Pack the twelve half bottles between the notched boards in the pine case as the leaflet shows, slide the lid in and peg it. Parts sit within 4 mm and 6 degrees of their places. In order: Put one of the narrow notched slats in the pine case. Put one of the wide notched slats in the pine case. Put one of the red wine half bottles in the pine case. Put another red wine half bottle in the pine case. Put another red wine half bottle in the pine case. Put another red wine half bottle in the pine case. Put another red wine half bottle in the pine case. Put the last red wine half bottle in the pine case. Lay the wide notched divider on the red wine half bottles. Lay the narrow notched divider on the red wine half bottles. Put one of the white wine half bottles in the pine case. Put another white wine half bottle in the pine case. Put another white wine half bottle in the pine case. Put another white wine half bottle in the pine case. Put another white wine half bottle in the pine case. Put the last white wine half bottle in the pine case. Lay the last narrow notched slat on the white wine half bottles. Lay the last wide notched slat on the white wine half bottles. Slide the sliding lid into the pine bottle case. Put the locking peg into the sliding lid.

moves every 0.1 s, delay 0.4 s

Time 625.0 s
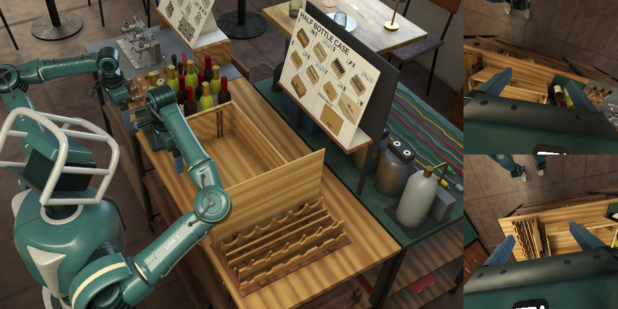C546 R454756498499600500447500585110e486735438 L405773564498600499448500585110e331730552

L496501505499506497500e492510500
L496502505499507496500e492512501
L496502506500508496500e491513501
L496502506501510495500e491515501
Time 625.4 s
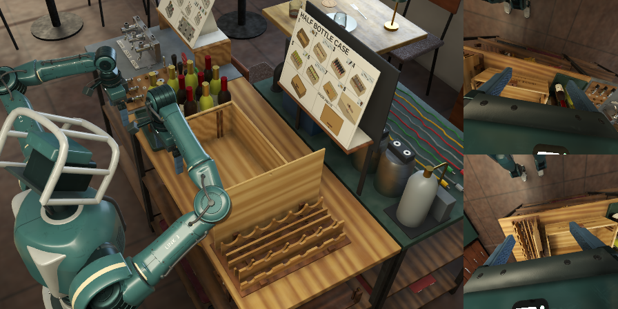C546 R454756498499600500447500585110e486735439 L404773565501600499452501588110e330731552

L497503505500511495500e491517501
L499504504500513494500e493518502
L501505504501514494500e495519503
L503505504502516494500e497522505
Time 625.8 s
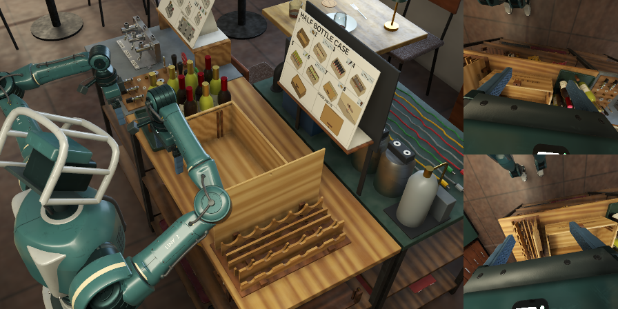C546 R454756498499600500447500585110e486734438 L402774568508600498465505593110e325739552

L505505503502518494500e499522506
L508505502503519493500e503522507
L511504501504520493500e505522508
L513503499504521493500e508521509
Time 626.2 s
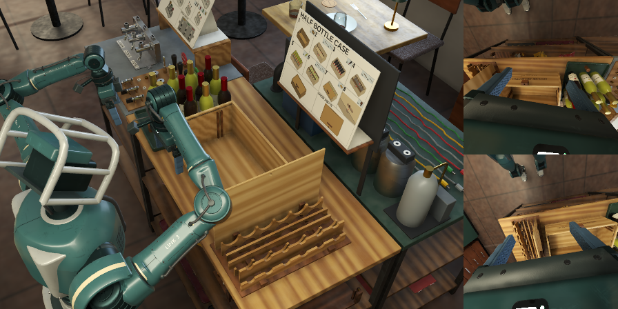C546 R454756498499600500447500585110e486735438 L402776570517598496486506599110e323747553

L516502499506523494500e511518510
L519500498507524494500e514516511
L521498496508525494500e517513511
L522496494510526495500e519512511
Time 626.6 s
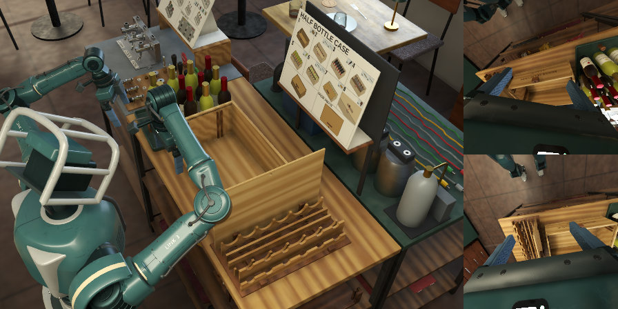C546 R454756498499600500447500585110e486735438 L406777570525597495513502599110e324755556

Re500499500 L523493494511526495500e520506511
L525491493512527495500e522503510
Re500500499 L527487492515529496500e524498511
L526486491516528497500e525493508
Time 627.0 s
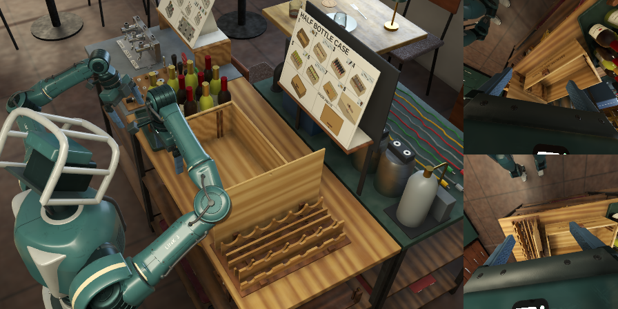C546 R454756498499600500447500585110e486735438 L414777569532595495548489587110e330762560

L523484491516526498500e522491507
L521483492517525499500e521488506
L520482492518524499500e520483504
L518481492519523500500e518483503
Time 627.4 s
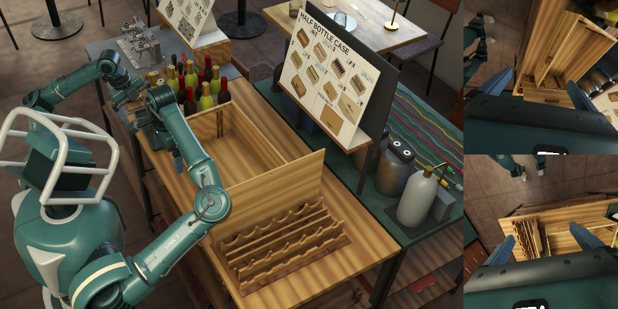C546 R454756498499600500447500585110e486734438 L424773565536593500577471556110e339763565

L516480492519522501500e517480501
L514479493519520502500e515479500
L512479494519518503500e513477498
L510480494518516504500e511477497
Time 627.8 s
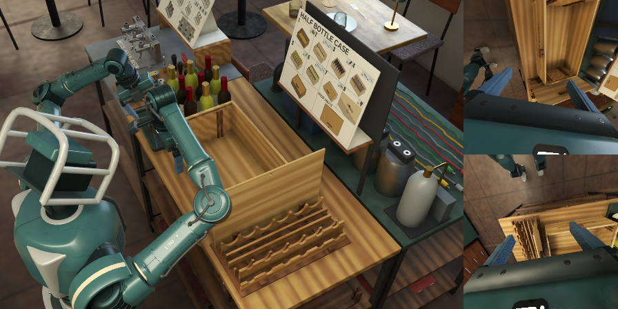C546 R454756498499600500447500585110e486734438 L434764561539591512591460508110e351756568

L508480495517515504500e508476495
L506480496517513504500e506477494
L504481497516511504500e504480494
L503482498515510504500e503481494
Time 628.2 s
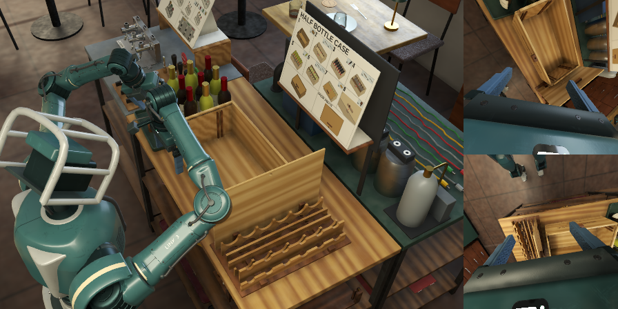C546 R454756498499600500447500585110e486734438 L439757558540588524591466475110e356748568

L502484499513509504500e501483494
L501486499512507504500e501484493
L500487499510505503500e500487494
L500489499508504503500e500489495
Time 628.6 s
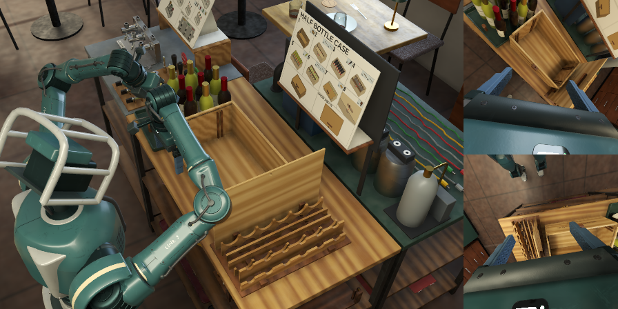C546 R454756498499600500447500585110e486734438 L441748557541583538585481451110e359738565

L500491500507504502500e500491495
L500494500505503502500e499493496
L500496500503501501500
hold
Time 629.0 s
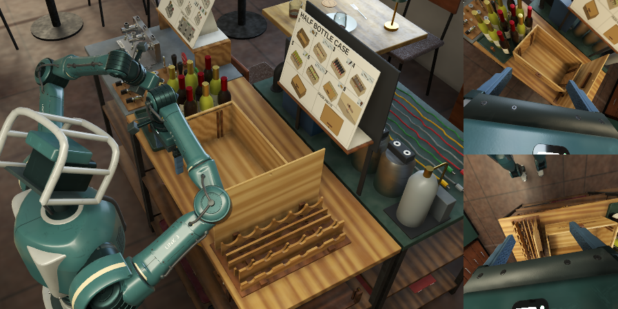C546 R454756498499600500447500585110e486734438 L442742556541578548580494441110e360731562

L500500500501500500500
hold
hold
hold
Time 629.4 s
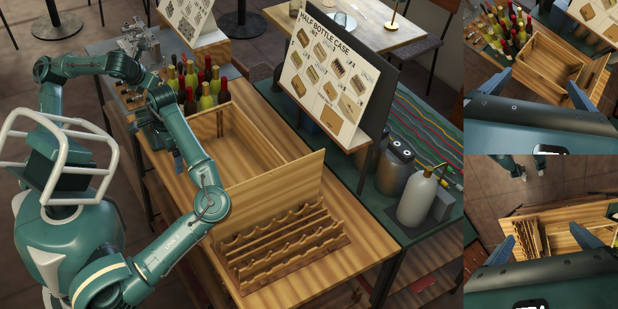C546 R454756498499600500447500585110e486734438 L442740556540575552578500438110e360728561

B501502500
B502506501
B503510502
B504514502
B505519502
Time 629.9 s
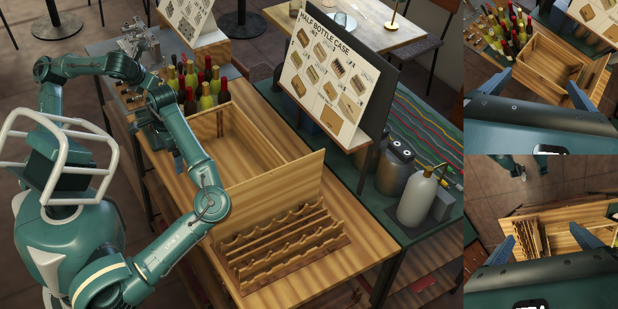C546 R454756498499600500447500585110e486734438 L442740556540575552578501438110e360728561

B506522503
B507525504
B508528504
B509531504
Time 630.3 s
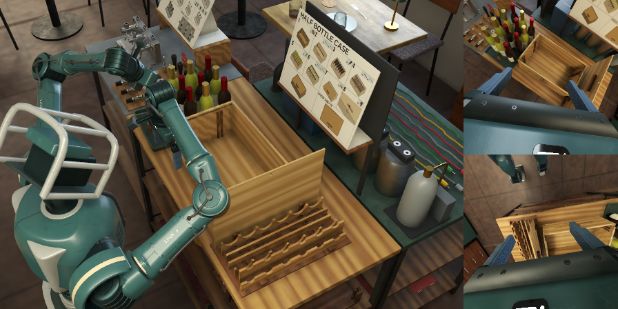C546 R453756503499600500446500584110e485734443 L440740561540575552579501438110e358728565

B510533504
B510535505
B510537505
B511538505
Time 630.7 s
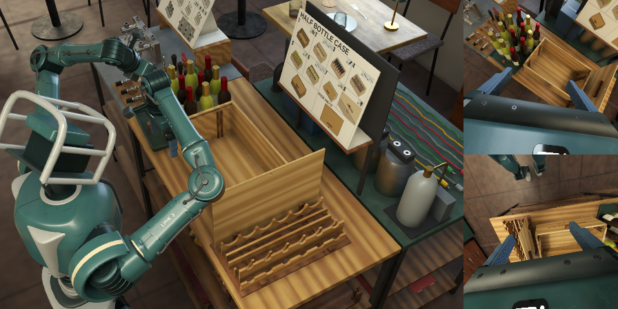C546 R448756517499600500445500584110e481734458 L434740575539575553580501439110e352728579

B511537505
B511537506
B511537506
B510537505
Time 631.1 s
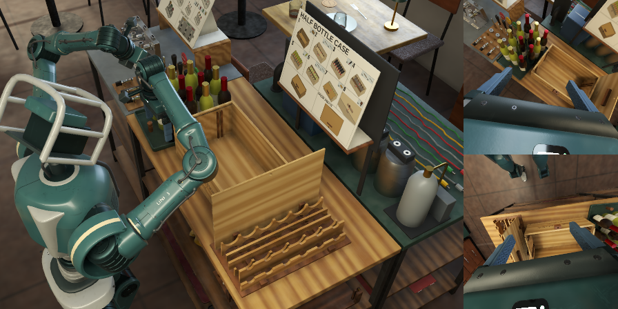C546 R443756532499600500444500583110e477734471 L428740590539575553580501440110e347728590

B510535505
B509533505
B509531504
B508528503
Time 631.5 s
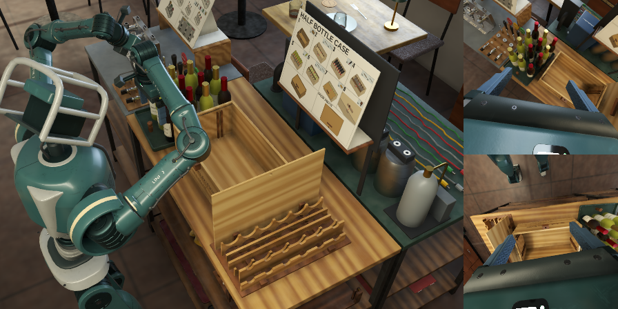C546 R436756549499600500443500582110e472734489 L421740607538575554581501442110e340728606

B508525503
B506521503
B505518503
B504514502
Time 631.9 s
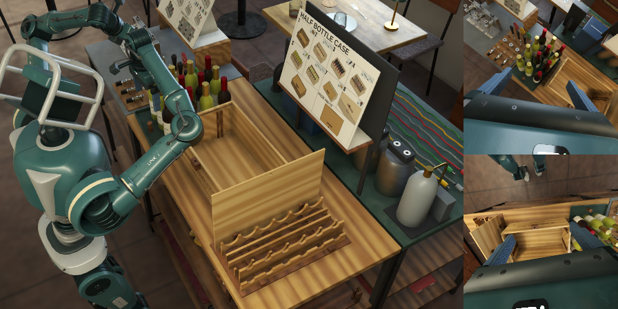C546 R430756566499600500442500581110e466734508 L414740623537575554582501443110e332728623

B503510502
B502506501
hold
hold
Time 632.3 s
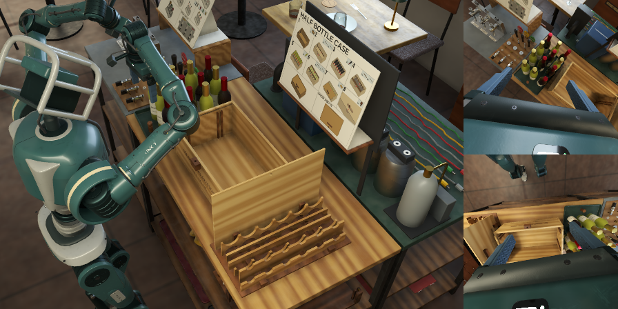C546 R427756573499600500441500581110e463734516 L410740631537575555583501444110e329728629

R507502495501504501460e507498490
R515504490502510502460e514493478
R528507482503518503460e522489460
R540510474503525505460e526487444
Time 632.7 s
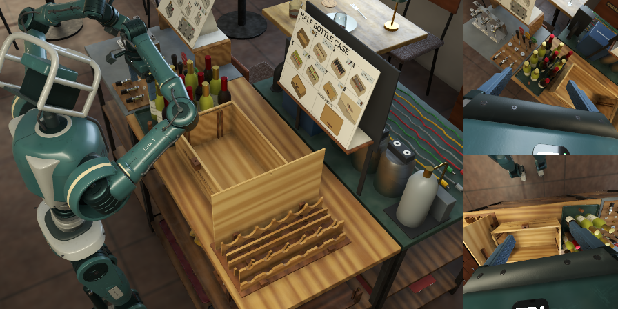C546 R426756576499600500441500581110e462734519 L409740633537575555583501444110e327728632

R548512468503530506460e525491434
R551512466503532506460e522502437
R552513465502533506460e519512442
R552514465501533507460e515517446
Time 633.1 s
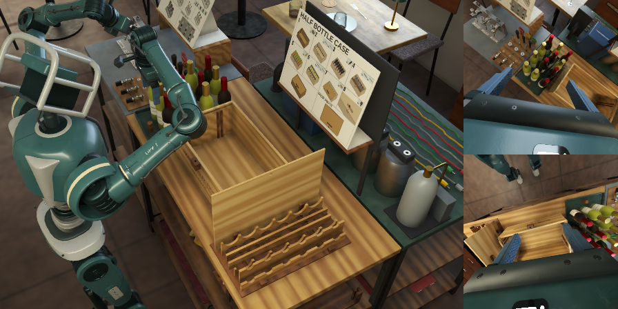C546 R435759570496600503458495591081e468732509 L409740633537575555583501444110e327728632

R552515464500533506468e510517450
R551516463498533505500
R550517464497533505500
R549518464497533505500
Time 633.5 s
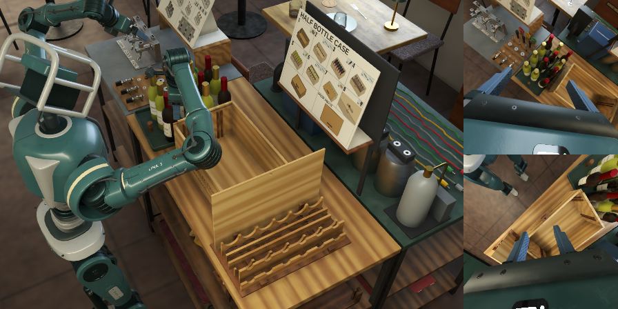C546 R457764554490599511507489599045e478732482 L409740633537575555583501444110e327728632

R550520464497533504500
R552521464496533504500e496512471
R551523463495533504500
R550525463495533503500
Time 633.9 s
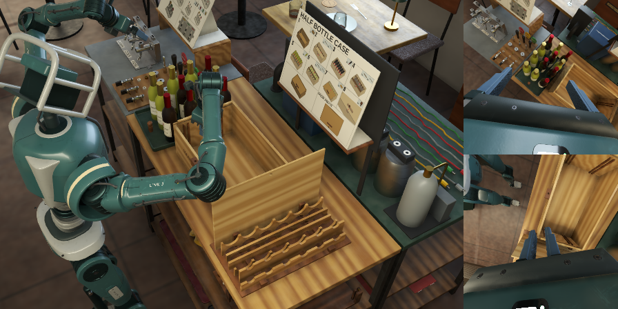C546 R479772537488598515555494583018e481740461 L409740633537575555583501444110e327728632

R548528464494534502500
R546530465494534501500
R544534466494533500500
R542536467495533500500
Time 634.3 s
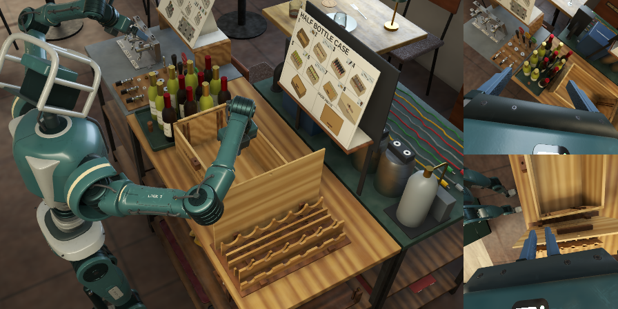C546 R501781520489598515589503546018e479746448 L409740633537575555583501444110e327728632

R540541468495533500500
R538545470495533499500
R537548471495534499500
R535549472495534499500
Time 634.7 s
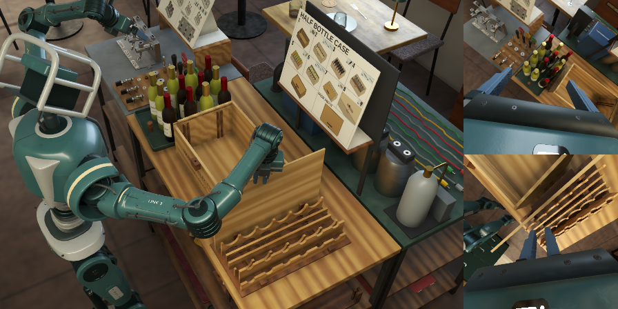C546 R520795505493599511600507496018e479752443 L409740633537575555583501444110e327728632

R533551474495533498500
R530551477496531498500
R523549482497526498500
R516544488498519498500
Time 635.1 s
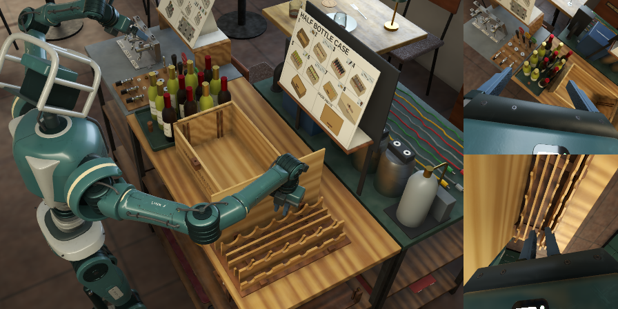C546 R536815491497600506585506447018e479758443 L409740633537575555583501444110e327728632

R509533495499511499500
R503524498500505499500
R500514500
R499507501
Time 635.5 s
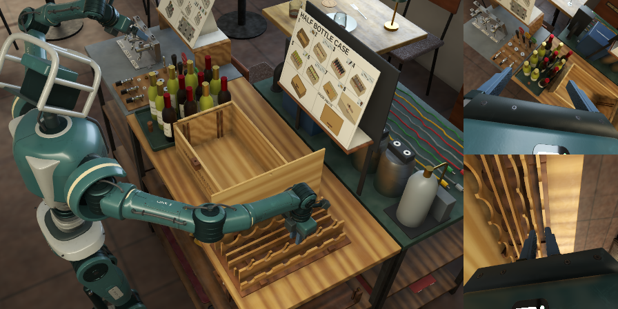C546 R547837482500600500555500416018e482766449 L410740633537575555583501444110e327728632

R500503501
R500501501
hold
hold
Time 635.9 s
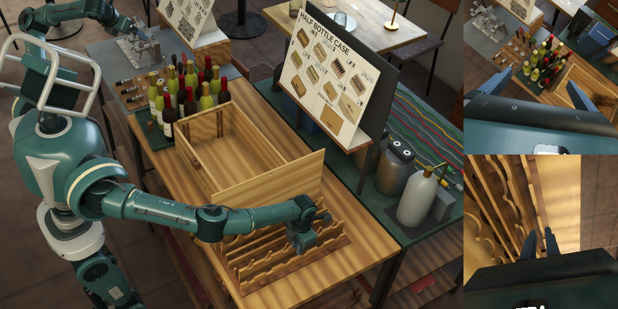C546 R548846481501600500548500412018e483771452 L409740633537575555583501444110e327728632

R500501500
R500502500
R500506500
R499510500
R499515501
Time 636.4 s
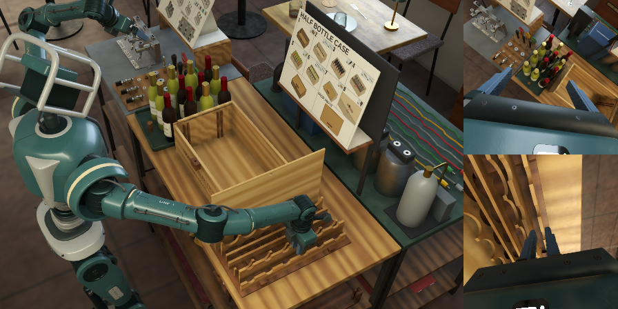C546 R548846481501600500548500413018e483772453 L409740633537575555583501444110e327728632

R500518501
R499520500
R499520499
R500517500
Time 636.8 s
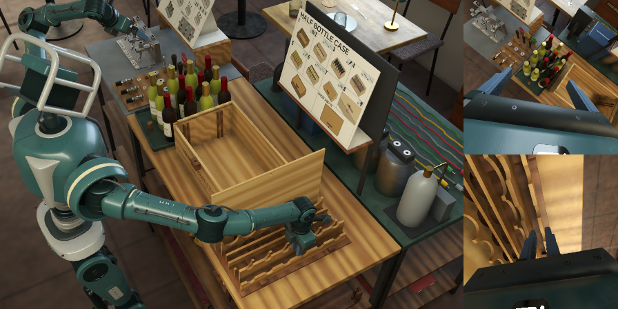C546 R548849481501600500548500413018e483773453 L409740633537575555583501444110e327728632

R501513499
R501508499
R500503500
R500501500
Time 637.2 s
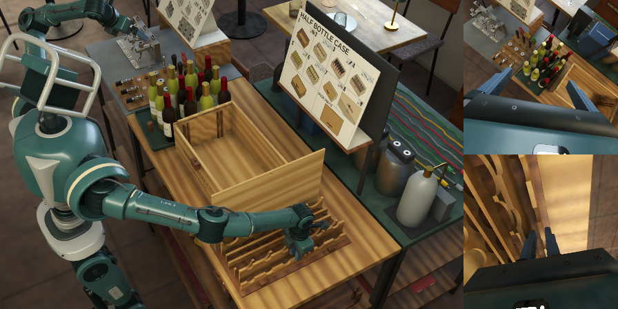C546 R547858481501600500548500413018e483778457 L409740633537575555583501444110e327728632

R500500500500499500482
hold
hold
hold
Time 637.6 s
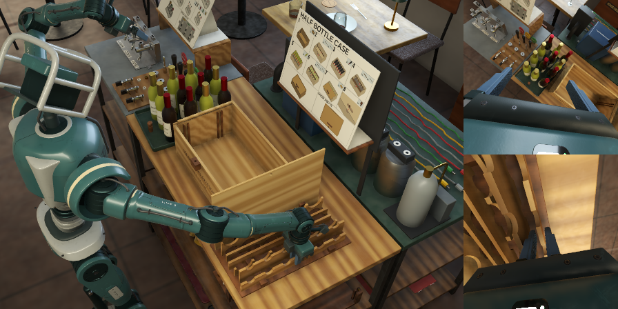C546 R548861481501600500548500413018e483779458 L409740633537575555583501444110e327728632

R500499500
R500494500
R500487500e501490495
R500476500e501484491
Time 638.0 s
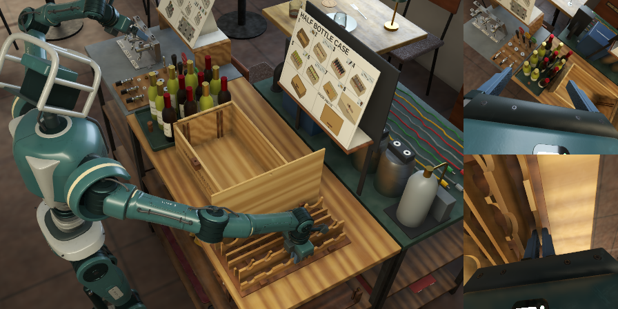C546 R548861481501600500549500413007e483779458 L409740633537575555583501444110e327728632

R499466501e499479487
R498458502501500499500
R498453505502500498500
R496450510502498497500
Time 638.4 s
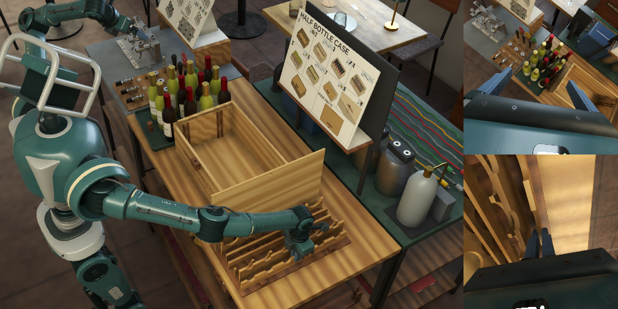C546 R548856481501600500549500413007e483775455 L410740633537575555583501444110e327728632

R493447516503497496500
R490445520503496496500
R487443522502495496500
R485446525501495496500
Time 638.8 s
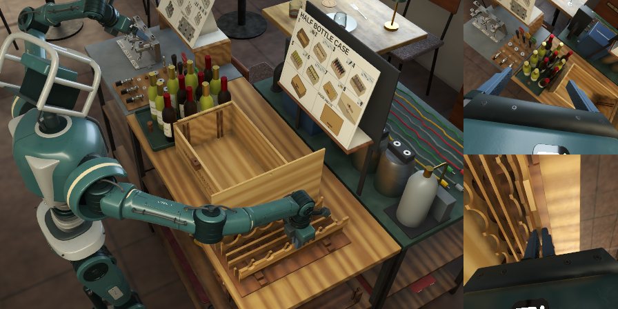C546 R547839482503600502550500413007e482768449 L409740633537575555583501444110e327728632

R482449528500495497500
R480452531499494498500
R479455533499493499500e502479514
R476460535498492500500
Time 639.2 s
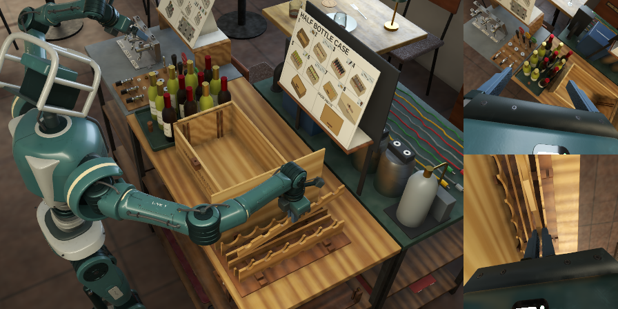C546 R542814491510599506555499417007e480759443 L409740633537575555583501444110e327728632

R472464538497491501500
R469470540497489501500
R467476541497488502500
R463481544497487503500
